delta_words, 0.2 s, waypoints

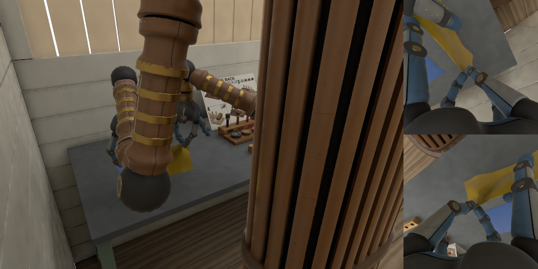R -65 469 924, 0 100 0, -71 0 70, 0, tips 0 3 175, 123 0 175, 1 23 175, -123 0 175. L -244 471 821, 0 100 0, 63 0 -77, 0, tips 0 -4 177, 128 0 172, 0 -24 176, -55 0 179. Base. Camera 640, -1 42 91, 100 1 0

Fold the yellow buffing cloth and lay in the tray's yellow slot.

R left 1 up 7 away 2 tipaway 0t500502498i506500495m499496498r494500495 L up 6 near 1 tipaway 0 open 1t500496498i501500499m500506497r500500500
